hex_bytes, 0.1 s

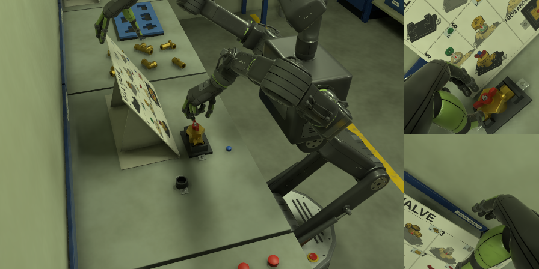R -255 595 1141, 0 100 0, -96 0 -28, 96, tips 15 -12 123, 21 106 124, 4 106 125, -13 107 122, -28 104 102. L -13 802 1014, 0 100 0, 100 0 8, 32, tips 15 -24 124, 24 -70 126, 7 -70 125, -10 -41 65, -22 -40 58. Base. Camera 928, -1 66 75, 100 1 0

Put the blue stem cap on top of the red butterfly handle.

8078007FF8008008000008008008008008008008008008008008008008008008007D389684B7F98099E0AAD80080080080080080080080080080080080080C80380E800800800
